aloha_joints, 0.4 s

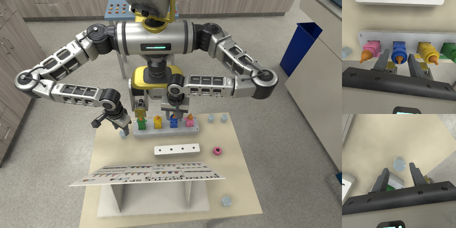R joints 72 54 -89 134 -108 87 118, 301 -170 901, 1 0 -100, -61 -80 0, 50. L joints 89 29 -100 132 -97 83 93, 271 69 935, 0 0 -100, -18 -98 0, 46. Torso joints 436. Base. Camera 747 8 1614, -59 6 -81, 7 100 2
[1.553, 0.512, -1.743, 2.310, -1.701, 1.448, 1.629, 0.42, 1.248, 0.938, -1.558, 2.332, -1.886, 1.523, 2.051, 0.46, 0.436, 0.000, 0.000, 0.000]

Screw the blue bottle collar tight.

[1.535, 0.516, -1.726, 2.310, -1.708, 1.463, 1.899, 0.24, 1.248, 0.938, -1.558, 2.332, -1.886, 1.524, 2.051, 0.46, 0.436, 0.000, 0.000, 0.000]
